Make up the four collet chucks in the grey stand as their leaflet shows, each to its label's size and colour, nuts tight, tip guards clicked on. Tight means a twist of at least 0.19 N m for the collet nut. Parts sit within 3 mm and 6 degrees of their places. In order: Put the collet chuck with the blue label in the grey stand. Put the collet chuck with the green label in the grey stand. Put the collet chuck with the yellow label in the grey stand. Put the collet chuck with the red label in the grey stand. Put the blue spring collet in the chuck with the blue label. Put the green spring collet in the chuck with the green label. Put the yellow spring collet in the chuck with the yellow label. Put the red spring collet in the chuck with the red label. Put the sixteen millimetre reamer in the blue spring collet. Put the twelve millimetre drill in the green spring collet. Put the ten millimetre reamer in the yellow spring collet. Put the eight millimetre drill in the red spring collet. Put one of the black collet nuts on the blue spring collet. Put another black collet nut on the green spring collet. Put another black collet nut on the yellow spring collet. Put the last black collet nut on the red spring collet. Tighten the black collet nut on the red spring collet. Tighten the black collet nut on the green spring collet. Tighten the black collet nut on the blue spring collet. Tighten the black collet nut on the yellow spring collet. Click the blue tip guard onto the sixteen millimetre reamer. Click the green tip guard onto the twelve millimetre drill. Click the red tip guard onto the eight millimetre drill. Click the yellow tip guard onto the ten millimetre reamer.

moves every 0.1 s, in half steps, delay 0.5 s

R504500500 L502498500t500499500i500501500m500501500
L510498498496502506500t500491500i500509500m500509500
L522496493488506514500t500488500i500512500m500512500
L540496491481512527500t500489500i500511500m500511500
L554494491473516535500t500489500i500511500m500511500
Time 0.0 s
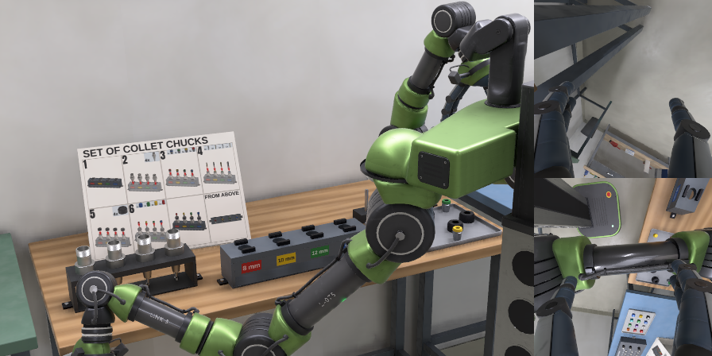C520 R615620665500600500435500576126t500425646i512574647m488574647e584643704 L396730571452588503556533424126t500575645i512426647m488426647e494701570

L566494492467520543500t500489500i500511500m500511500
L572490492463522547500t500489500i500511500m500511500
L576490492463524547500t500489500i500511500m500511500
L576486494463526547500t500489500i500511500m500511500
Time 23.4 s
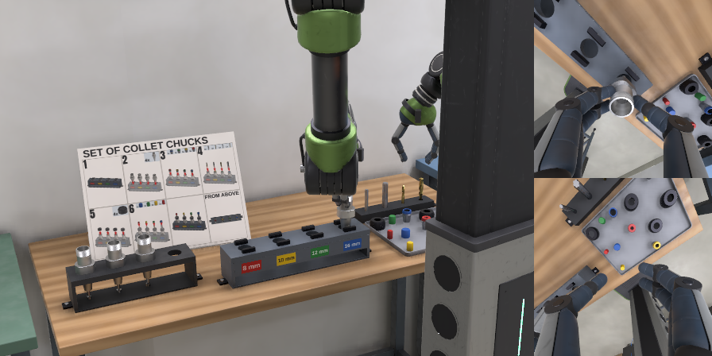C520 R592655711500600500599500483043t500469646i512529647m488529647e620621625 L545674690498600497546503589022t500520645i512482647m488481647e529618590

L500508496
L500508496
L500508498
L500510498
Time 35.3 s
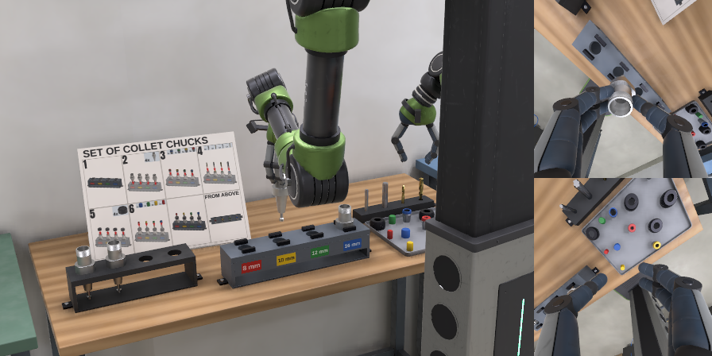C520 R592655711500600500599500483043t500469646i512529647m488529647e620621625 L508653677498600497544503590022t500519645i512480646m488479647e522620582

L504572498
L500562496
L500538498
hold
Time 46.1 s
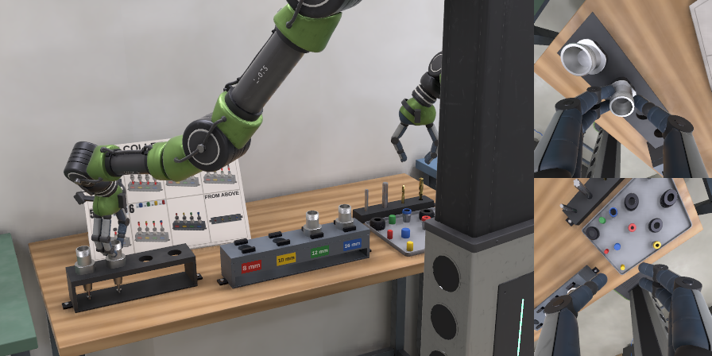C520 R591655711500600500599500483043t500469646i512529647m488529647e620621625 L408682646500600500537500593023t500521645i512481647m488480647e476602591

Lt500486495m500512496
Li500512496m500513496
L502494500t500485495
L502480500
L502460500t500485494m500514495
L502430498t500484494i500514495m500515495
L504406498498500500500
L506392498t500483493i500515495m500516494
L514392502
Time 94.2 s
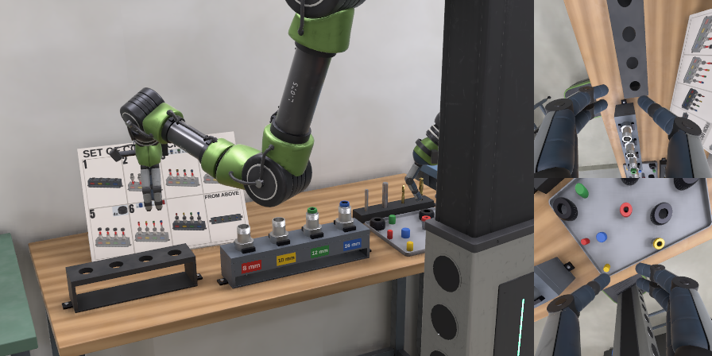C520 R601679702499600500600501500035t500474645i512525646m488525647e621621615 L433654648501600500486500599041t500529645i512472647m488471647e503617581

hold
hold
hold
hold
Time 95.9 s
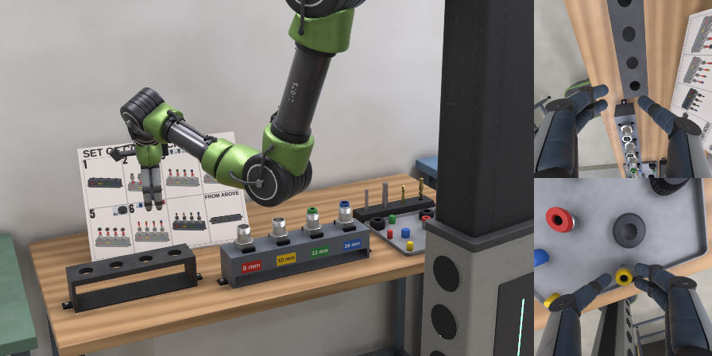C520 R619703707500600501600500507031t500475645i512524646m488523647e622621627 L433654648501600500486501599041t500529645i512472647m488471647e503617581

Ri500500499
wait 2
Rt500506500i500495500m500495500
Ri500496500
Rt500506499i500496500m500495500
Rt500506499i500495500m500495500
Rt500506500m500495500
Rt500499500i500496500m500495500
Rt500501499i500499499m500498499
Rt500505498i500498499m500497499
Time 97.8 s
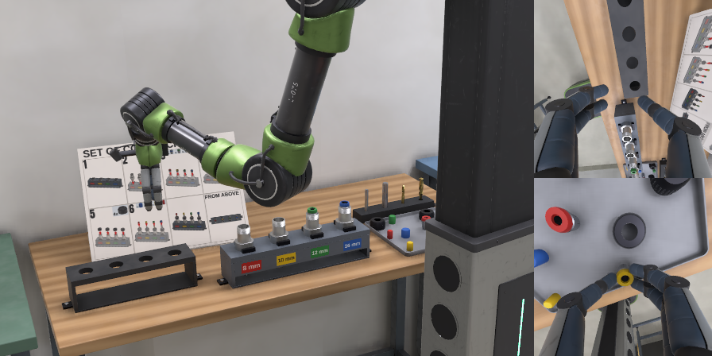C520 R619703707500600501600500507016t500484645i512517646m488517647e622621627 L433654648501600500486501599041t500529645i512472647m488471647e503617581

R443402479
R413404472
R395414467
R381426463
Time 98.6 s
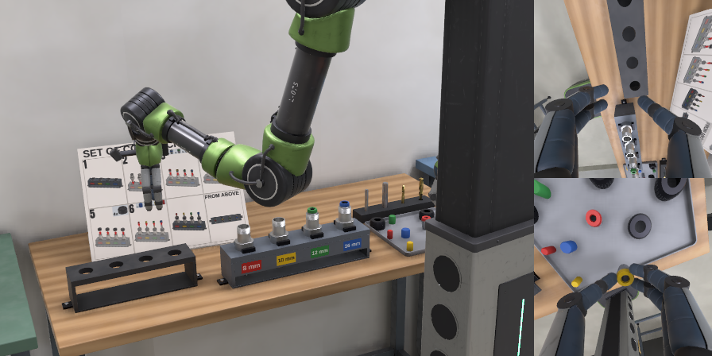C520 R611688704501600501600499507016t500484645i512517646m488517647e621621620 L433654648500600500486501599041t500529645i512472647m488471647e503617581

R367458459
R365462460
R365464460
R363466460
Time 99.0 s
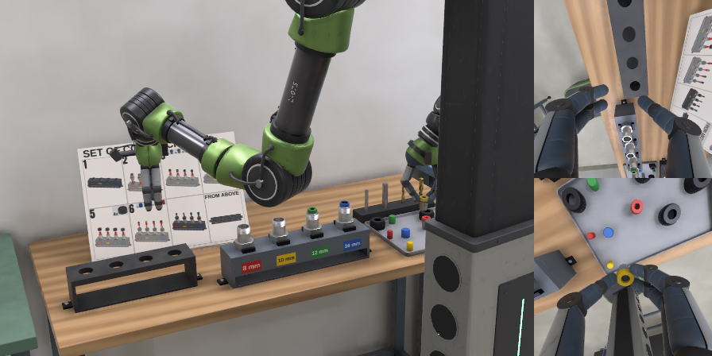C520 R592677699501600501600499507016t500484645i512517646m488517647e622621614 L433654648501600500486501599041t500529645i512472647m488471647e503617581

R363468460
R363472458
R363476458
R363480458
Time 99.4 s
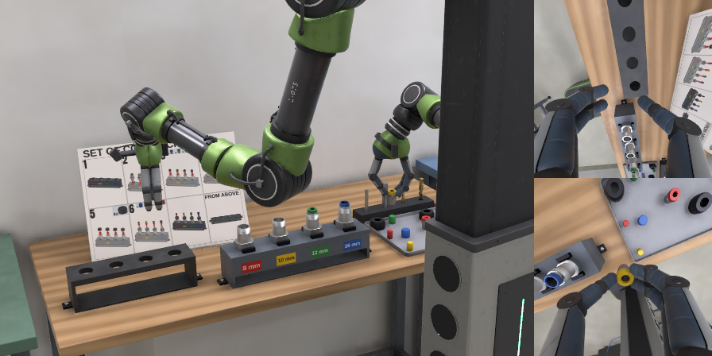C520 R571670692502600501600498507016t500484645i512517646m488517647e624621615 L433654648500600500486501599041t500529645i512472647m488471647e503617581

R361484460
R361488460
R363494460
R367506459
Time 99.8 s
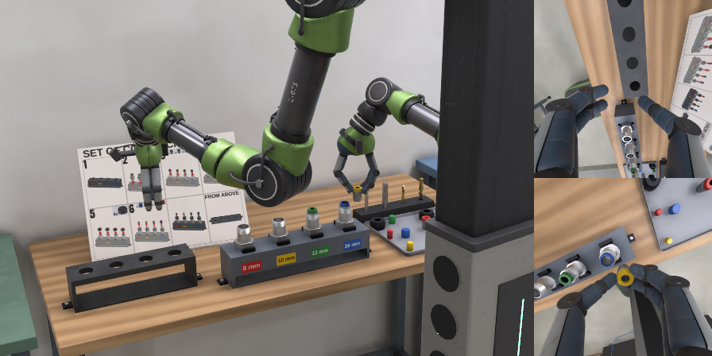C520 R548665686502600501600498507016t500484645i512517646m488517647e621621622 L433654648500600500486501599041t500529645i512472647m488471647e503617581

R379518461
R411534470
R445544481
R476538491
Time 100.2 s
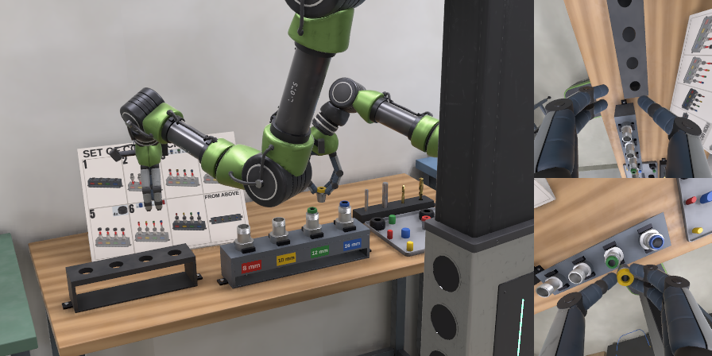C520 R526662679502600501600498507016t500484645i512517646m488517647e611621629 L433654648500600500486501599041t500529645i512472647m488471647e503617581

hold
R500508498500498502500
hold
hold
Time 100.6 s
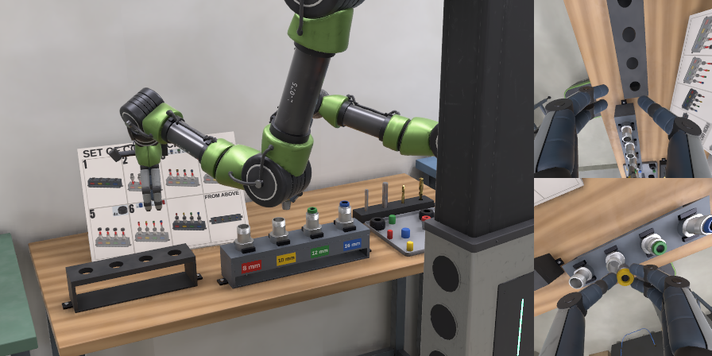C520 R505665673501600501600498507016t500484645i512517646m488517647e599618634 L433654648501600500486501599041t500529645i512472647m488471647e504617581

R502498500500500502500
hold
R504498500t500505498i500495498
R506500500
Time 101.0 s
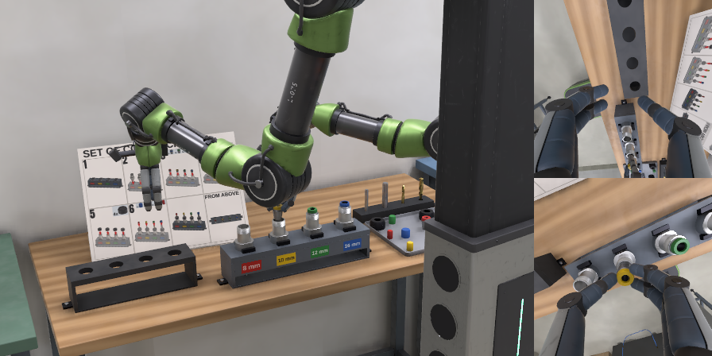C520 R502670672501600501600499507016t500484645i512517646m488517647e597617634 L433654648501600500486500599041t500529645i512472647m488471647e504617581

R506504500
R506508498
R504510498
R504512498
R504512500
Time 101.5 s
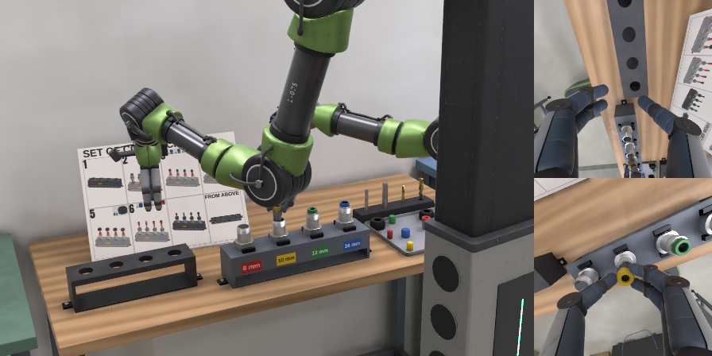C520 R502670672500600500600500508016t500484645i512517646m488517647e597618634 L433654648501600500486500599041t500529645i512472647m488471647e504617581

R504512500500500502500
R504512500
R502512498
R502512498
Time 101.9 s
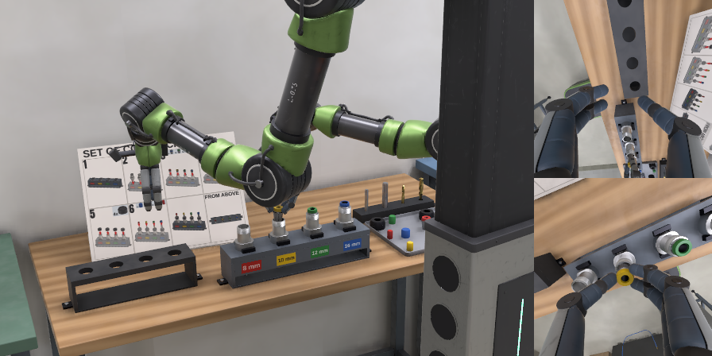C520 R502671672500600501600500507016t500484645i512517646m488517647e597618634 L433654648501600500486500599041t500529645i512472647m488471647e503617581

R502510498
hold
hold
hold
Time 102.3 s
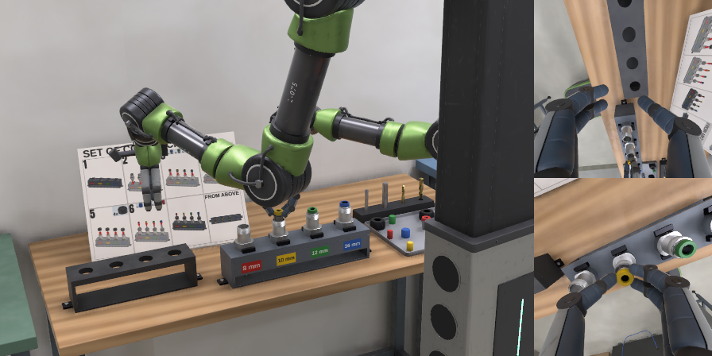C520 R502673672500600500600500507016t500484645i512517646m488517647e598618634 L433654648501600500486500599041t500529645i512472647m488471647e503617581

hold
R502498500
hold
hold
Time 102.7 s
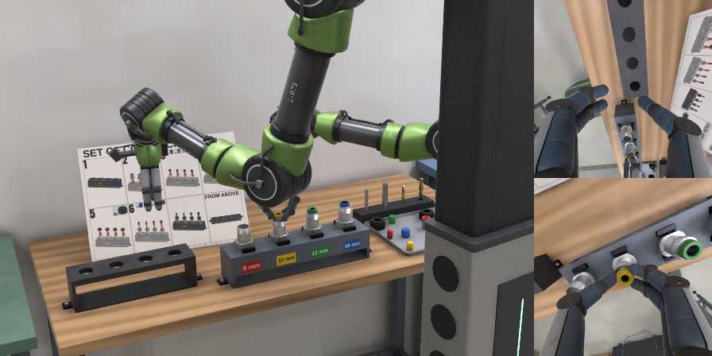C520 R502675672499600500600501507016t500484645i512517646m488517646e598618634 L433654648501600500486500599041t500529645i512472647m488471647e503617581

R504498502
hold
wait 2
Rt500504499i500496499m500496499
Rt500501500i500499500m500499500
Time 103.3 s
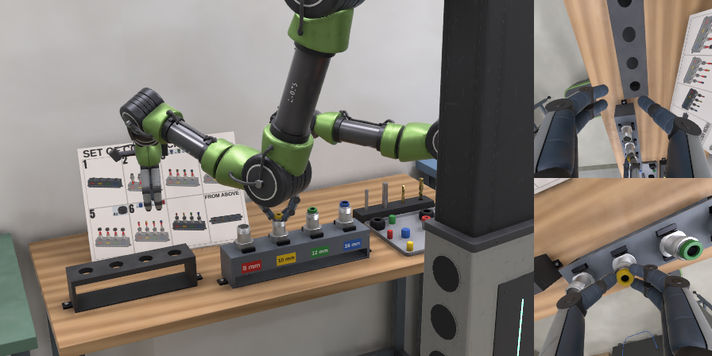C520 R502675672499600500600501508016t500484645i512517646m488517646e598618634 L433654648501600500486500599041t500529645i512472647m488471647e503617581

Rt500499500i500501500m500501500
Rt500498500i500502500m500502500
Rt500497500i500503500m500504500
Rt500496500i500505500m500504500
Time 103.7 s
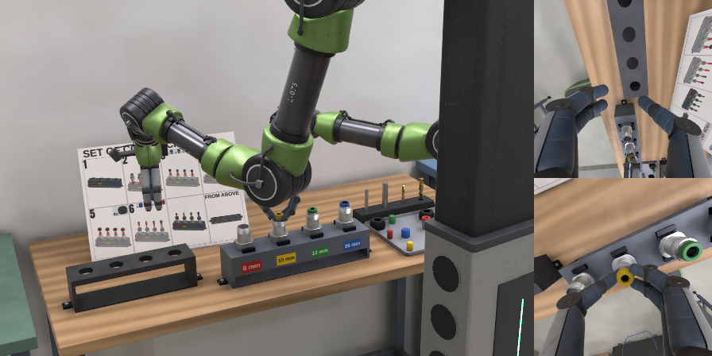C520 R503675672499600500600501508016t500484645i512517646m488517646e598618634 L433654648501600500486500599041t500529645i512472647m488471647e503617581

R502498498t500493500i500506500m500506500
Rt500493500i500505500m500505500
hold
Ri500502500
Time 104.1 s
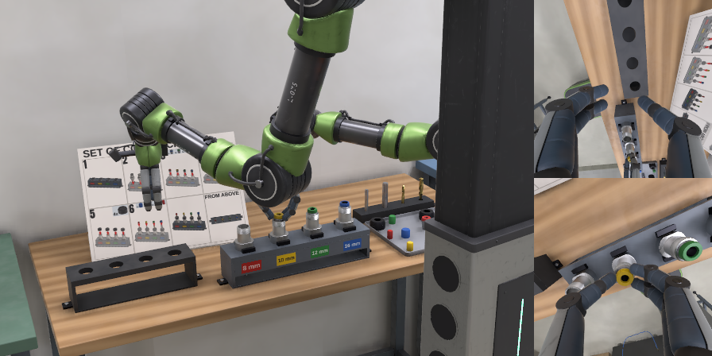C520 R503675672499600500600501508019t500482645i512518646m488518647e598618634 L433654648501600500486500599041t500529645i512472647m488471647e503617581

hold
R502496500
R504492500
R506474502
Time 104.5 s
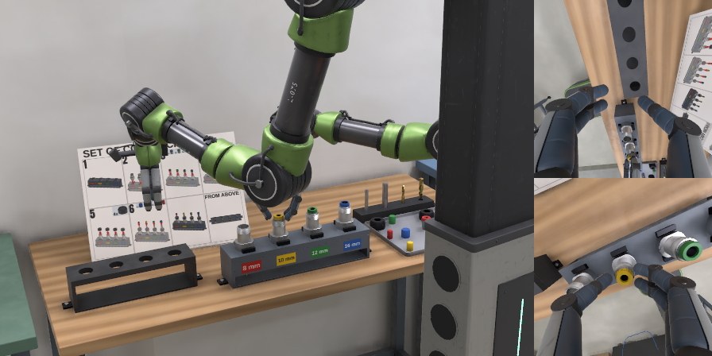C520 R503675672499600500600501507031t500476645i512524646m488524647e598618634 L433654648501600500486500599041t500529645i512472647m488471647e503617581

R514458506
R539452519500498500500
R569456534498496500500
R601470549498494498500
R620484559
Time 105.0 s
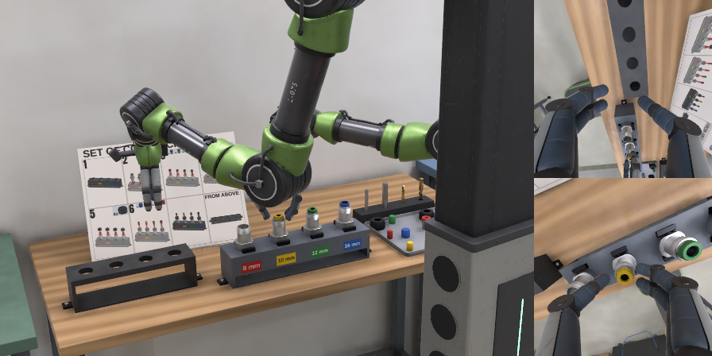C520 R502675672499600500600501508035t500473645i512525647m488525647e598618634 L433654648501600500486500599041t500529645i512472647m488471647e503617581

R630496565500494498500
R632504567500494500500
R632508567500494500500
R632512565500494498500
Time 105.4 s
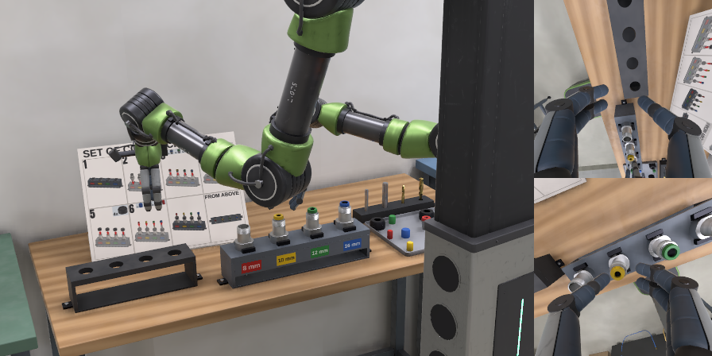C520 R507668674499600500600501508035t500473645i512525646m488525647e600619633 L433654648501600500486500599041t500529645i512472647m488471647e503617581

R630516565500494498500
R630518565500494498500
R630522567500494498500
R630524567502494498500
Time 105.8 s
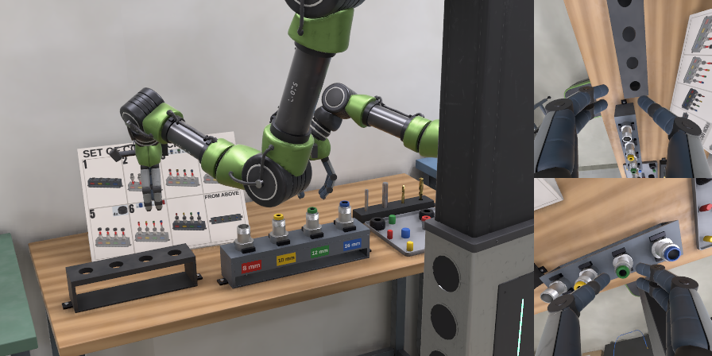C520 R526667685499600500599501512035t500473645i512525646m488525647e610620631 L433654648501600500486500599041t500529645i512472647m488471647e503617581

R630528565502494498500
R628532565500494498500
R628536565500494498500
R626540565500494498500
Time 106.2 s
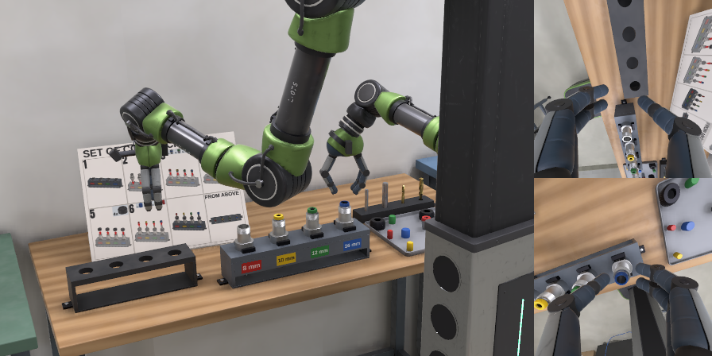C520 R547669696499600499599501515035t500473645i512525646m488525647e616621629 L433654648501600500486500599041t500529645i512472647m488471647e503617581

R626546563500494498500
R622552561502494498500
R616564557502494498500
R603576549500494498500
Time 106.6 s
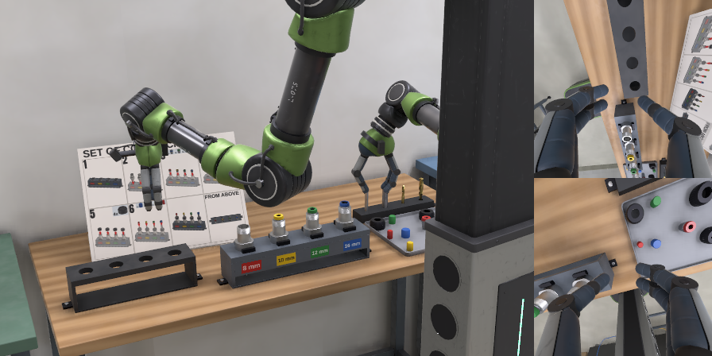C520 R568674707499600500598501518035t500473645i512525646m488525647e618621630 L433654648501600500486500599041t500529645i512472647m488471647e503617581

R575582536
R547576521
R520554507502498500500
R508528502
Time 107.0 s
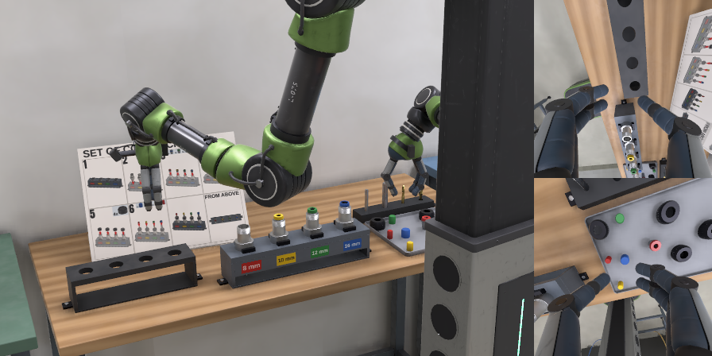C520 R588681717499600499598501521035t500473645i512525646m488525647e619620636 L433654648501600500486500599041t500529645i512472647m488471647e503617581

hold
hold
hold
hold
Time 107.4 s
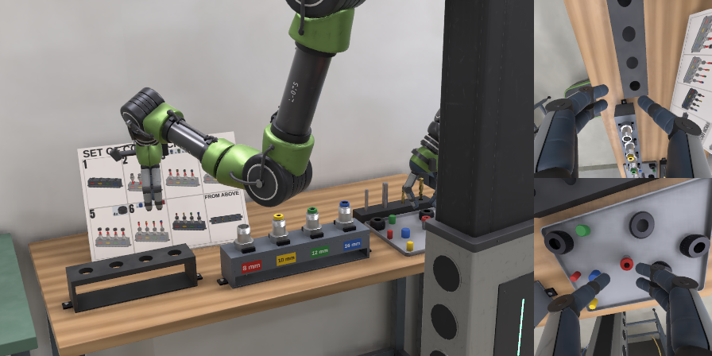C520 R601694724500600499597501524035t500473645i512525646m488525647e620619645 L433654648500600500486500599041t500529645i512472647m488471647e503617581

hold
hold
hold
hold
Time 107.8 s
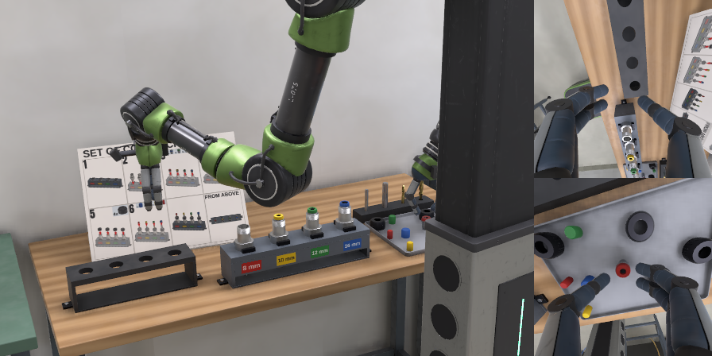C520 R602697725500600500597500525035t500473645i512525646m488525647e621618646 L433654648500600500486500599041t500529645i512472647m488471647e504617581

R498510496t500502500i500499500m500498500
R498522498t500505499i500496499m500495499
R498530498500500498500t500502500i500499500m500498500
R500530498t500504499i500496499m500496499
R500522498t500499500i500500501m500501500
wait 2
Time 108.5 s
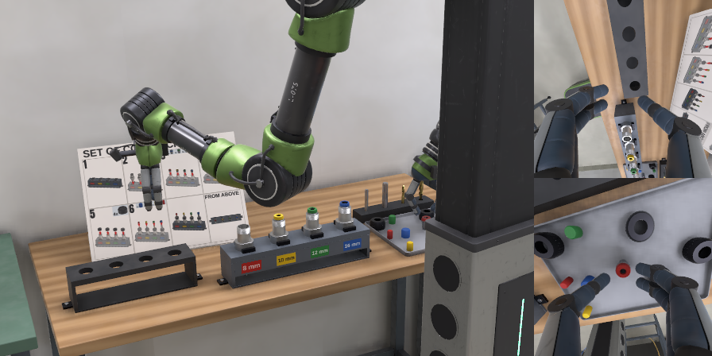C520 R602698725500600500597500525035t500474645i512525646m488525647e621618646 L433654648500600500486501599041t500529645i512472647m488471647e503617581

hold
hold
Rt500504500i500494499m500496500
hold
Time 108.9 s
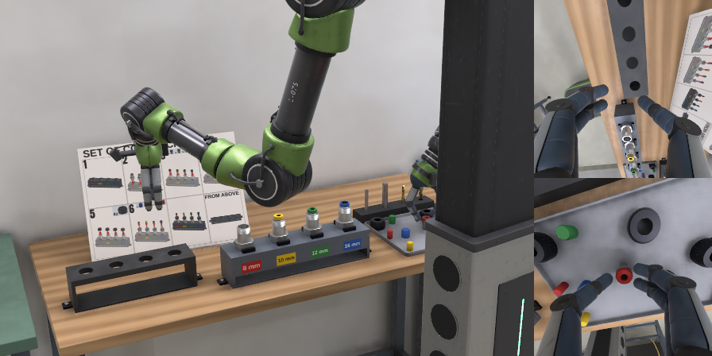C520 R602702725501600500597500525027t500477645i512522646m488522646e620618648 L433654648500600500486501599041t500529645i512472647m488471647e503617581

Rm500496500
Rt500504500i500495500m500496500
Rm500496500
Rt500504500i500496500m500496500
Rt500499500i500501500m500499500
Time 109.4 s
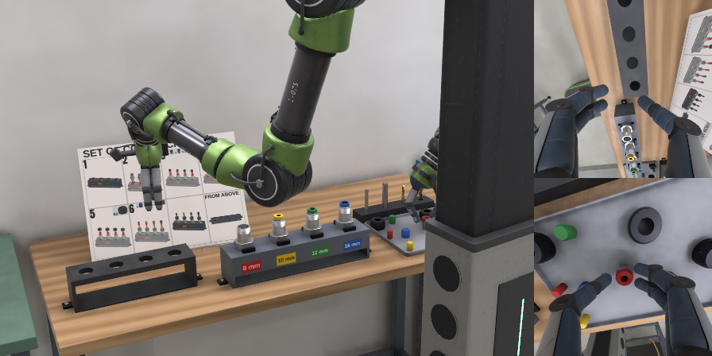C520 R602703725501600500597499525029t500476645i512523647m488523646e620618648 L433654648500600500486500599041t500529645i512472647m488471647e503617581

Rt500502499i500498499m500498499
Rt500506498i500495498m500496498
Rt500505499m500497499
Rt500504499i500497499
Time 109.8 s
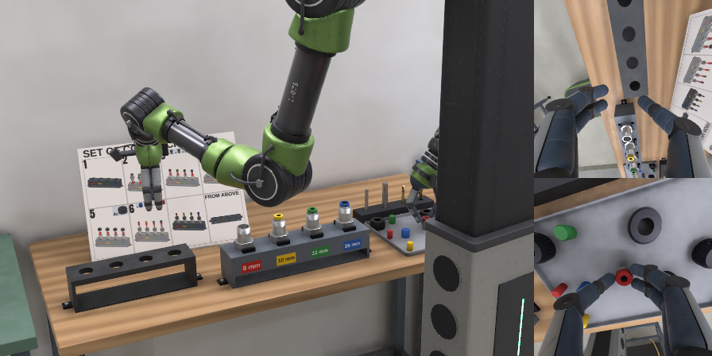C520 R602703725501600500597499525019t500481645i512517647m488517647e620618648 L433654648501600500486501599041t500529645i512472647m488471647e503617581

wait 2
R498470498i500497499
R490440498
R464412495t500504499i500496499m500497499
R436404488
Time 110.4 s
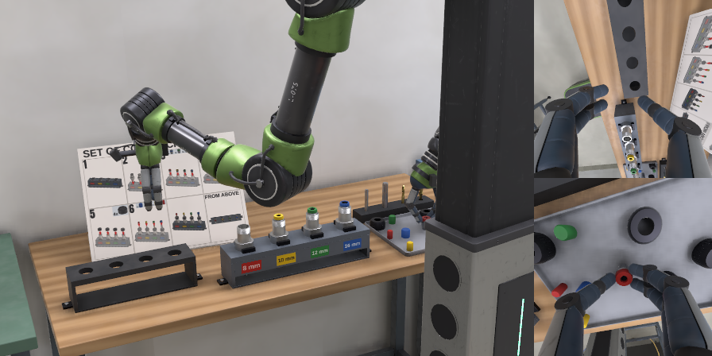C520 R602703725501600500597499525018t500482645i512516646m488517646e620618648 L433654648501600500486501599041t500529645i512472647m488471647e503617581

R407408476t500505498m500496499
R389418469t500506498i500495499
R379432461
R373442457500500502500m500495498
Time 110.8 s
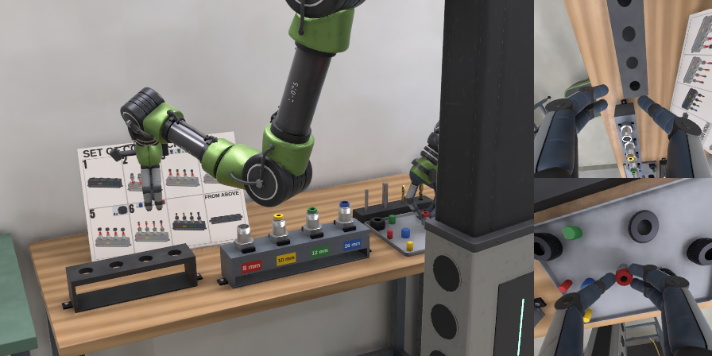C520 R601698725501600500597499524018t500482645i512516646m488517646e620618646 L433654648500600500486501599041t500529645i512472647m488471647e503617581

R373450451
R371454447
R370458443
R370462441
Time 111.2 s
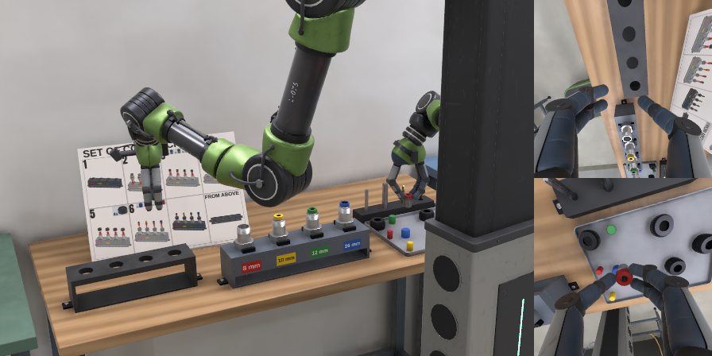C520 R586684721501600500597499525017t500482645i512516647m488517646e618619641 L433654648500600500486501599041t500529645i512472647m488471647e503617581

R372464439
R372466439
R372468435
R372472435
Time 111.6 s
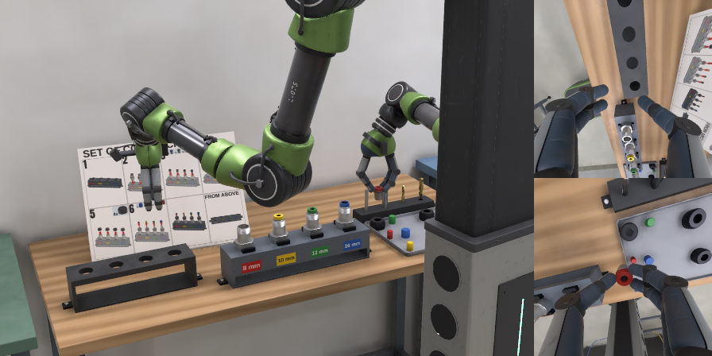C520 R565675714501600500597499525017t500482645i512516647m488516646e615620638 L433654648500600500486501599041t500529645i512472647m488471647e503617581

R372474431
R374476431
R376478427
R376480427
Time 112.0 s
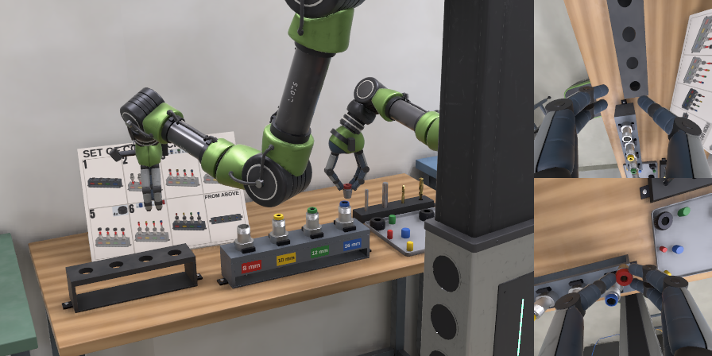C520 R544670704501600500597499525017t500482645i512516647m488516646e611620638 L433654648500600500486501599041t500529645i512472647m488471647e504617581

R376482423
R378486421
R380488419
R384494417
